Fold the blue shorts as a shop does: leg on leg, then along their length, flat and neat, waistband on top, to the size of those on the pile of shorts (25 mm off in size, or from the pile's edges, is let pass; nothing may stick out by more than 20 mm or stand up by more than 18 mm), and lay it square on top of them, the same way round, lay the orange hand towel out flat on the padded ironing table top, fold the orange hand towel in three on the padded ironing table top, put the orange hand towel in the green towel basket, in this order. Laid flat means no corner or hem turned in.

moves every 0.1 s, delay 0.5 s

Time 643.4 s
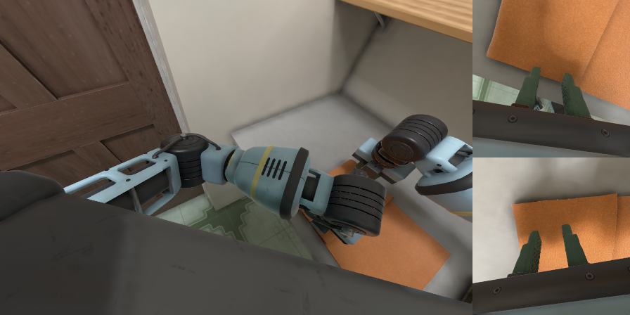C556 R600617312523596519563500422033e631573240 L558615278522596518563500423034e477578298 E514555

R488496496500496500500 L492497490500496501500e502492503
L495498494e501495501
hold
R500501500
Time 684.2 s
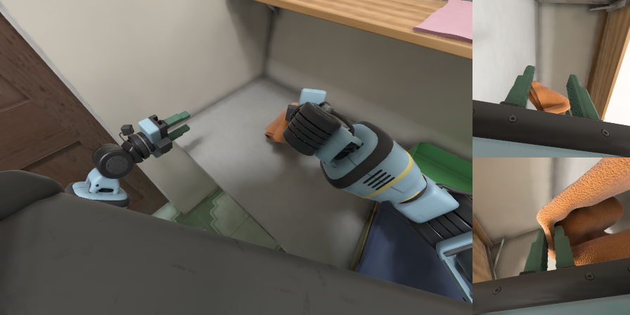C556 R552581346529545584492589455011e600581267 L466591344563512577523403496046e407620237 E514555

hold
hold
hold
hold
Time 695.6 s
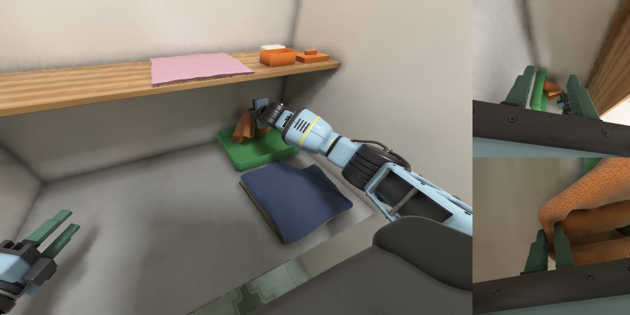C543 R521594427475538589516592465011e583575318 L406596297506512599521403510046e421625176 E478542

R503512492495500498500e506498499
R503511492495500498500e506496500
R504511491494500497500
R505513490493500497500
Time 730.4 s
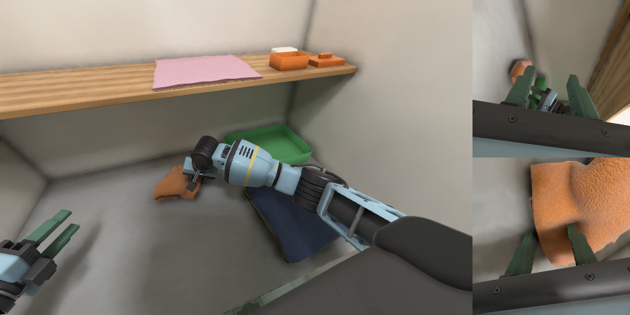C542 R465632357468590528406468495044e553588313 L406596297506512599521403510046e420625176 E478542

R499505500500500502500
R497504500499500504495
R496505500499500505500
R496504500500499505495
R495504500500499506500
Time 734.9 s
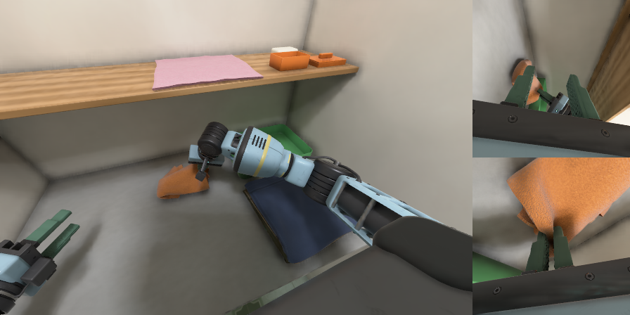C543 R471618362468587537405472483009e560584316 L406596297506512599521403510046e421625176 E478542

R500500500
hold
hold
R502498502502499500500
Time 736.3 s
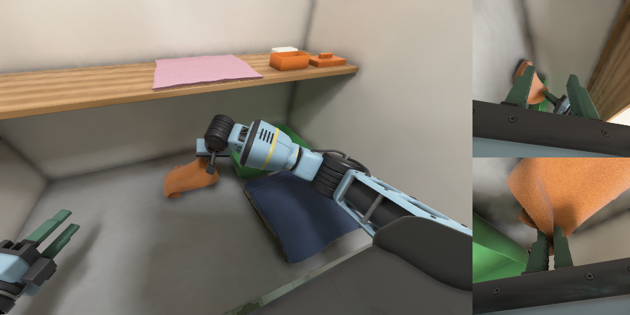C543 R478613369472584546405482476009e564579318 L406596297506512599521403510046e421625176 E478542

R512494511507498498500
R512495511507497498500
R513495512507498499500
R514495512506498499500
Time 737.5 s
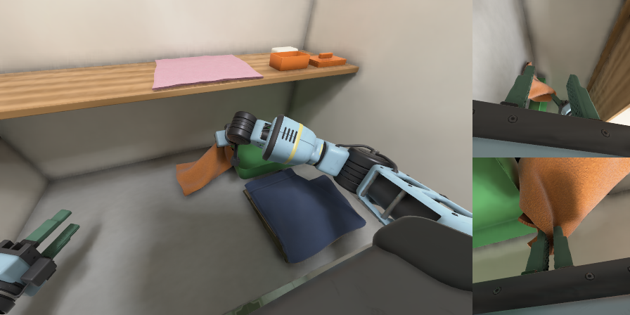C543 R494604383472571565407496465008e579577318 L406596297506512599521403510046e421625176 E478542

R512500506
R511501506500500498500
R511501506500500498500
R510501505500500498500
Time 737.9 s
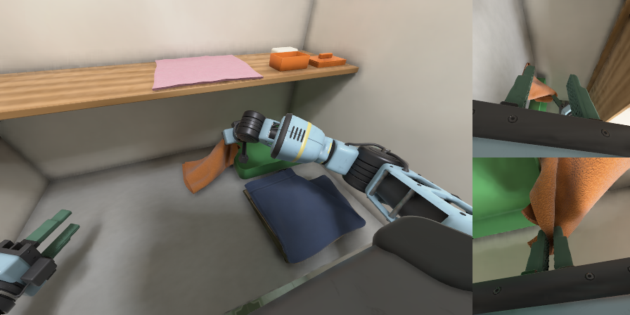C543 R501604387473568568407500463008e584575317 L406596297506512599521403510046e421625176 E478542

R509501504500500498500
R508502503
R508502503500500499500
R505501502
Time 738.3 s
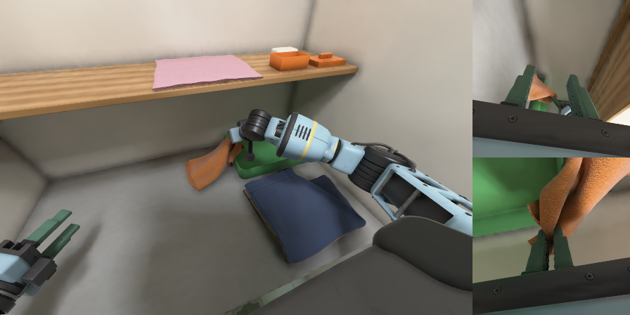C543 R505604390475569568407503463008e587575317 L406596297506512599521403510046e421625176 E478542

hold
hold
hold
hold
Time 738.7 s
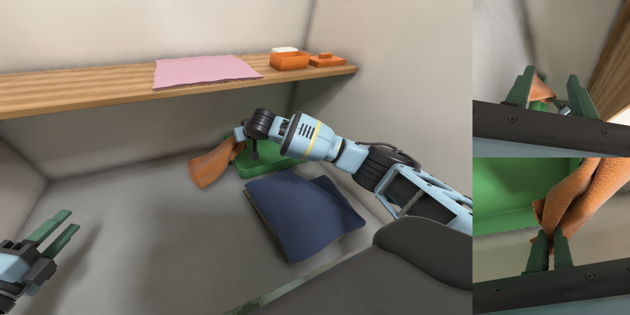C543 R509605392476569568407505463009e589574316 L406596297506512599521403510046e421625176 E478542

R504501501500501499500
R508501503499501498500
R510502504498500498500
R511501504498500498500
R512502504498500498500
R513502505498501498500
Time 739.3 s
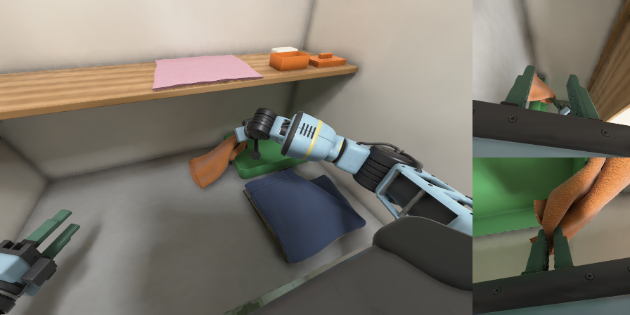C543 R510605392477570568407505464009e589574316 L406596297506512599521403510046e421625176 E478542

R514502505498501497500
R514503505498501497500e505494500
R514504506497500497500
R515504506497500497500
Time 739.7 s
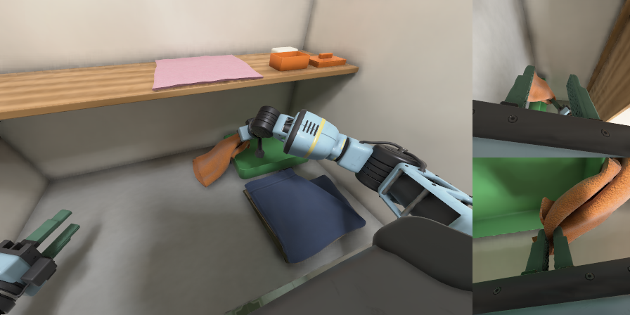C543 R515606394479572566407507463009e590573316 L406596297506512599521403510046e421625176 E478542

R516504506497501497500
R516504506497501497500
R516504506497501496500
R516505505497501496500
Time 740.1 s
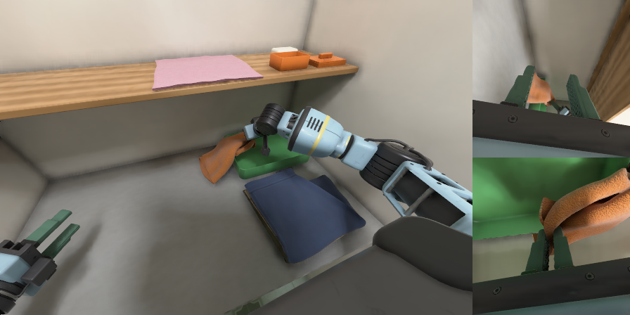C543 R521608396483575563407509464009e592572316 L406596297506512599521403510046e421625176 E478542

R516505505497501496500
R515505506497500496500
R515506506496500496500
R515506505496501497500
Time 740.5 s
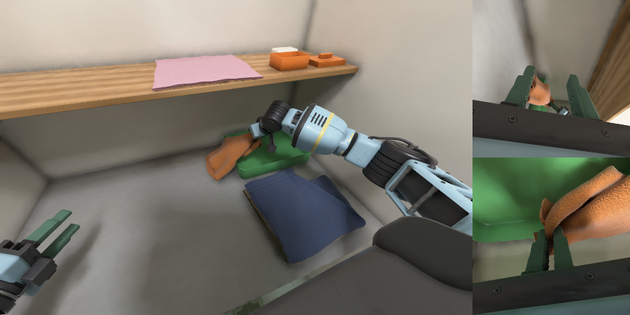C543 R528609399487579560407512465008e593571316 L406596297506512599521403510046e421625176 E478542

R514506505497501497500
R513506505497501496500
R512506504497501496500
R512505504497501497500
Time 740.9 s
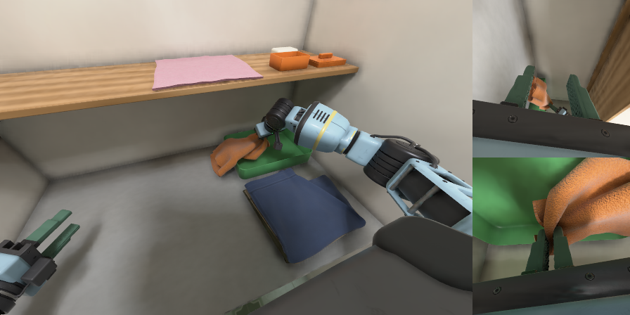C543 R535612401492583556408515464008e593570317 L406596297506512599521403510046e421625176 E478542

R511504504498501498500
R510504504498501497500
R509504504498500497500
R506504503498500498500
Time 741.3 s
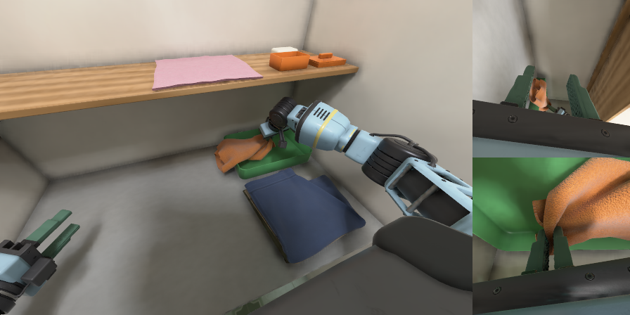C543 R540614403497586552408518465008e592569317 L406596297506512599521403510046e421625176 E478542

R504502501
R501501500
hold
hold
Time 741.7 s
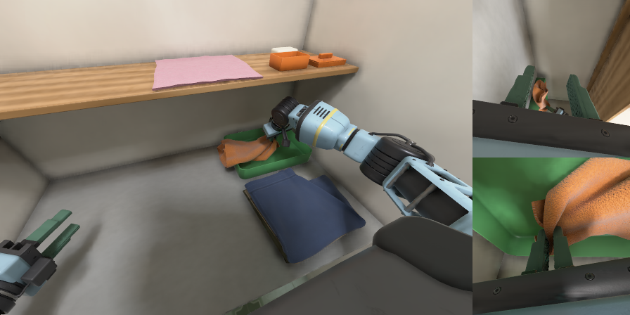C543 R545616405501587549409521465008e591569317 L406596297506512599521403510046e421625176 E478542

hold
hold
hold
hold
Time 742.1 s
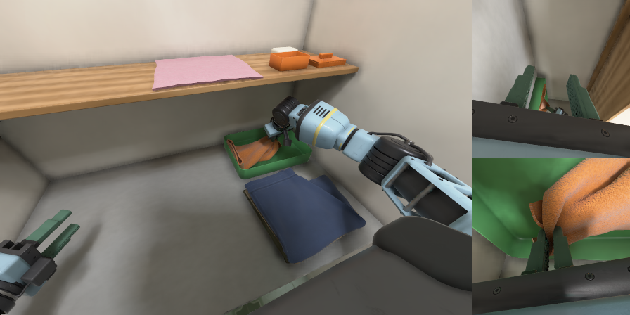C543 R546617405502588548409521465008e590569318 L406596297506512599521403510046e421625176 E478542

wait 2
R503499501500499499500
R505499502500498497500
R506499503500498496500
R506499503500498496500
R508499503500497496500
R509499503500497495500
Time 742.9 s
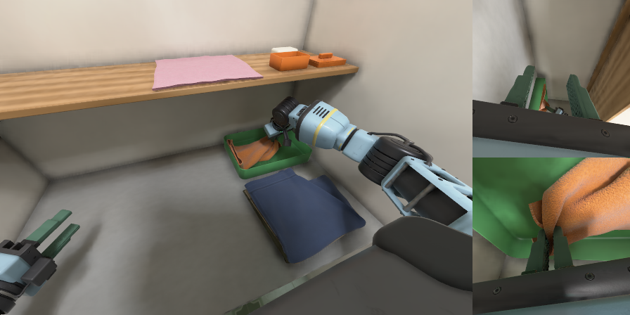C543 R546617405502588548409521465008e591569317 L406596297506512599521403510046e421625176 E478542

R510499503500497495500e501494502
R509499503500497495500
R510498504500496494500
R510499504499496494500
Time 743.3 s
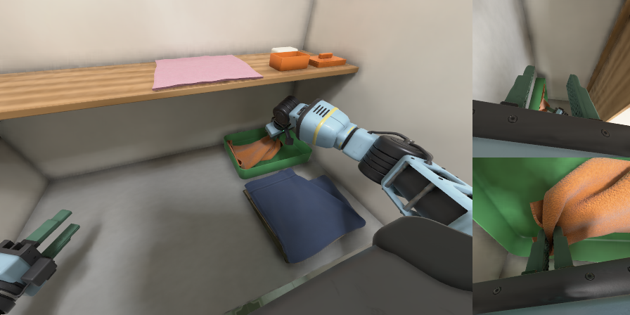C543 R549617407505588548411526462008e590568318 L406596297506512599521403510046e421625176 E478542

R509499504500497495500
R509498503500497495500
R509498503500497495500
R509499504500497495500
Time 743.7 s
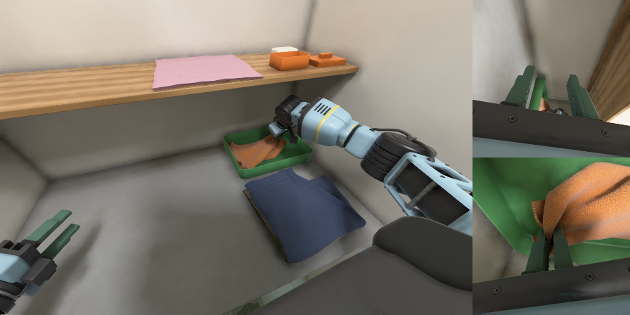C543 R553616408509587548415532457008e591566318 L406596297506512599521403510046e421625176 E478542

R508500504500497495500
R507499503500497496500
R506499502500498496500
R506499502500499497500
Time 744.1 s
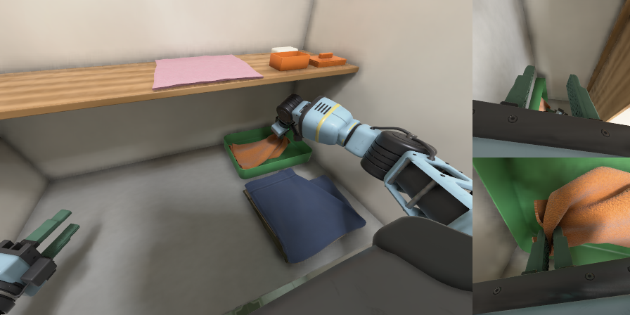C543 R557615410514587548421539453008e590565318 L406596297506512599521403510046e421625176 E478542

R503499501500499498500
hold
hold
hold
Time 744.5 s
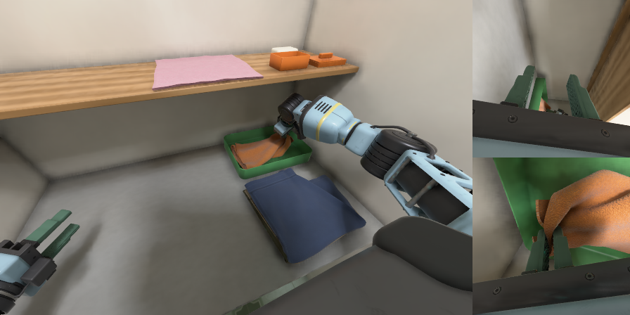C543 R560615411517586549426544449008e590565319 L406596297506512599521403510046e421625176 E478542

hold
hold
R500502501500500501500
R501505502500501501500
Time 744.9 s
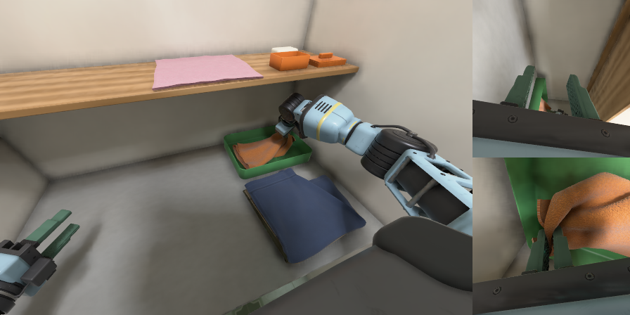C543 R562615412519585549427546449008e590565319 L406596297506512599521403510046e421625176 E478542

R501507502500502501500
R501507502499502501500
R502508502499501501500
R502508502500501502500
R502509502500502502500
R501509502499503502500
R501508503499503502500
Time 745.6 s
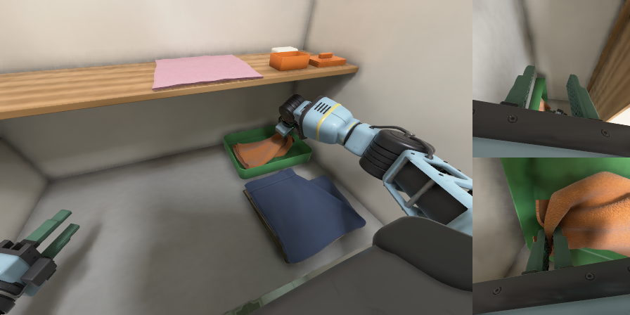C543 R562617412518586548426544450008e589566319 L406596297506512599521403510046e421625176 E478542

R501508503500502502500
R502508502500502502500
R502509501499503503500
R501508501499503503500
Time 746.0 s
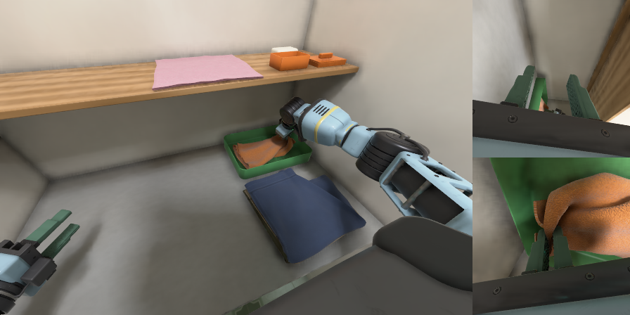C543 R563621413517587547423542451008e587567319 L406596297506512599521403510046e421625176 E478542

R500507502500503502500
R501506502500503502500
R501506501499502502500
R500505501499502502500
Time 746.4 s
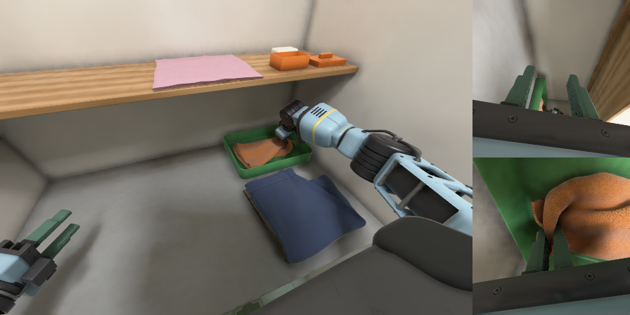C543 R563624414516588546420539454008e585569319 L406596297506512599521403510046e421625176 E478542

R500504501
hold
hold
hold
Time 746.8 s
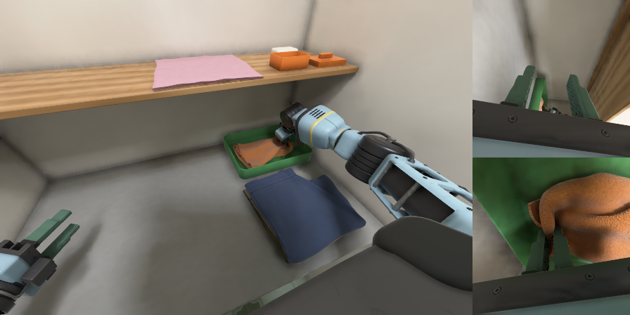C543 R564627415515589544417535457008e582569319 L406596297506512599521403510046e421625176 E478542

hold
R500500500500501500506
R501500500500501500510
R501500501500500500500
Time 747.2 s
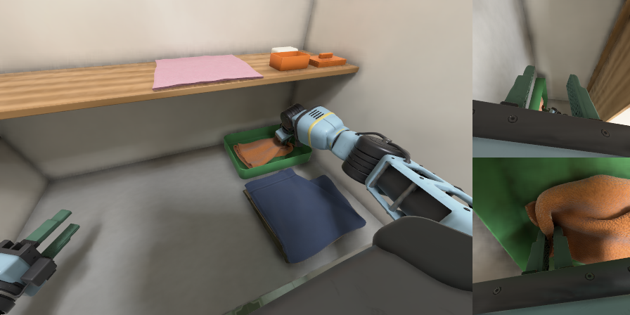C543 R564629415514589543416534458008e581570320 L406596297506512599521403510046e421625176 E478542

R501500501500500500492
hold
hold
hold
R500500500500500500507
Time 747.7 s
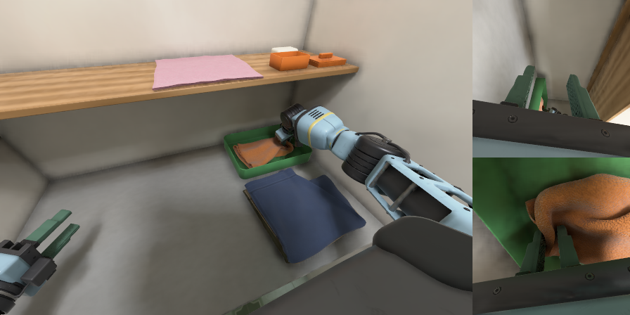C543 R564629415515589543416534458018e581570320 L406596297506512599521403510046e421625176 E478542

hold
hold
hold
R500500500500500500505
hold
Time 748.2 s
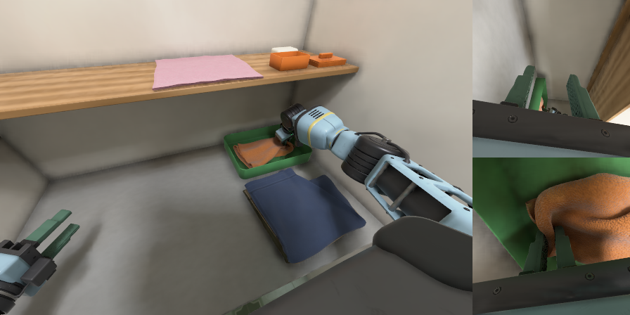C543 R564629415515589543415534459012e581570320 L406596297506512599521403510046e421625176 E478542

R500498500
R500495499
R499491498500499500500
R499489498
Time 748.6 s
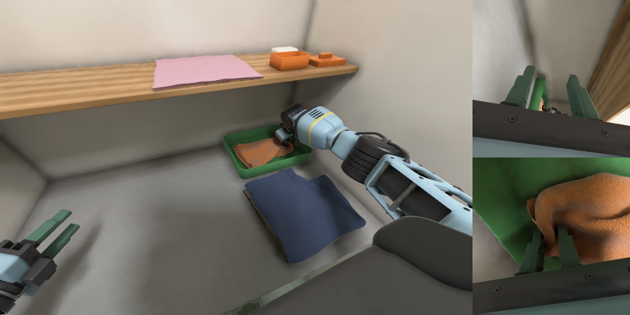C543 R564629415514589543415534459024e581570320 L406596297506512599521403510046e421625176 E478542

R499488497
R497489496500501500500
R497490495500501501500
R496492494500502502500
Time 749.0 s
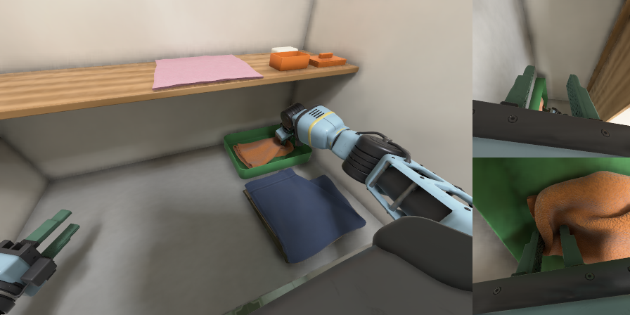C543 R564627415514589543416534458024e582569319 L406596297506512599521403510046e421625176 E478542

R496493493499502502500
R496493492499502503500e509495499
R496493491499502503497
R495494489499502503500
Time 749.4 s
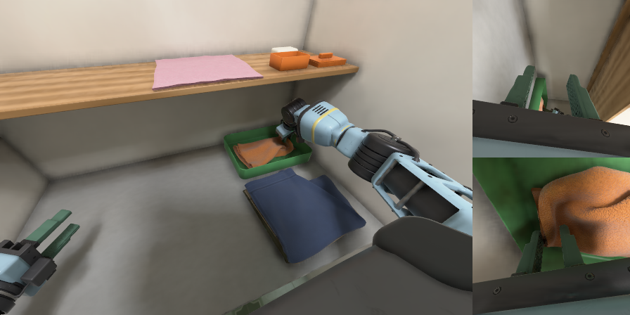C543 R563622414514589543415534459024e586568319 L406596297506512599521403510046e421625176 E478542

R494495489499503503500
R495496490499503503500
R495496490500502502500
R496497491500501502500
